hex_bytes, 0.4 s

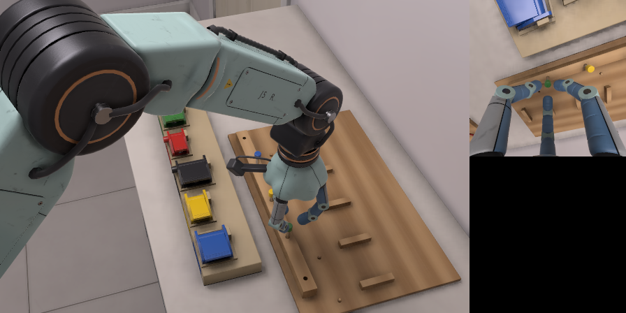R 91 706 532, 0 100 0, 55 0 84, 24, tips 0 -20 147, 17 10 147, -17 10 147. Base. Camera 794, 0 73 69, 100 0 0

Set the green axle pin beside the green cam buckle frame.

8077F88EB800800800D55800800800800800800800800800800800800
